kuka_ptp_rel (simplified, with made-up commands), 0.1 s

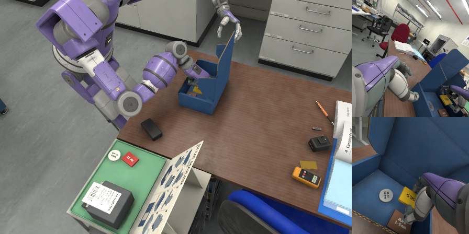R joints 66 14 -69 111 7 -98 68, 447 46 812, -1 -2 -100, 100 3 -1, 25, tips 16 20 106, 16 75 107, 6 45 64, -10 42 57. L joints -35 114 2 89 53 53 102, 461 324 892, 3 -91 -42, -100 -4 1, 52, tips 15 -14 124, 21 -81 126, 4 -80 125, -12 -81 122. Torso joints 410. Base. Camera 768 -765 1771, -29 52 -80, 90 44 -4

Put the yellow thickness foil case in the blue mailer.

R: PTP_REL {A1 -0.94, A2 0.02, A3 -0.45, A4 -2.36, A5 -0.99, A6 2.73, A7 0.17}
R: GRIP(9.9)
L: GRIP(51.7)
